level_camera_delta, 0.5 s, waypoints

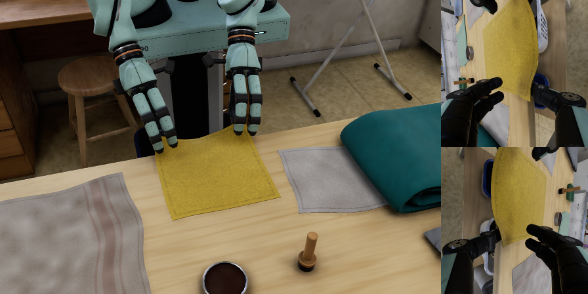R -124 596 679, 37 71 -60, 19 -69 -70, 43, tips 0 -34 176, 15 32 178, -15 33 178. L 43 595 726, 0 70 -71, -19 70 69, 43, tips 0 34 177, 15 -32 179, -15 -32 179. Camera 630, 0 67 74, 100 0 0

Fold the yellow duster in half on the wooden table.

R500502500500500500480t500512499i500487499m500487499 L500503500500500500475t500488500i500514499m500514499
